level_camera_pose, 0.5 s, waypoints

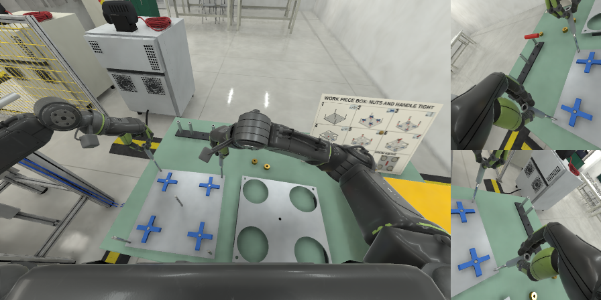R -16 407 305, -1 100 4, -55 -4 83, 7, tips 16 35 124, 23 55 125, 7 58 125, -10 43 56, -22 42 51. L -284 408 337, 2 100 2, -72 3 -69, 6, tips 15 -35 124, 24 -53 125, 6 -58 125, -10 -42 56, -22 -42 51. Base. Head 0 52. Camera 590, 0 79 62, 100 0 0
R496602326499600504445496583007t500500500i500500500m500500500r500500500l500500500 L429602334502600502428503431006t500500500i500500500m500500500r500500500l500500500 B500500500 E500500

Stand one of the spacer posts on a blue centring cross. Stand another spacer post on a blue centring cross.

R496605326499600505445496583000t499513496i499498499m499490496r500499500l501500500 L429605334502600503428503431000t499493497i499502499m500506497l501501501
